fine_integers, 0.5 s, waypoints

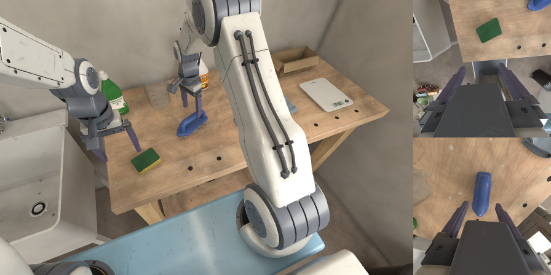R 767 -177 1001, 0 0 -100, -91 -41 0, 65. L 587 86 1097, 0 0 -100, 0 -100 0, 80. Camera 229 -27 1555, 56 -22 -80, -37 -93 0
76677,-17697,100150,26361,-17014,24,6479,58691,8629,109699,-31412,2,3,8000

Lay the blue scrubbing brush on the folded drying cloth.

77024,-17794,96269,26368,-17173,-12,6479,58689,8648,109697,-31415,-1,2,8000
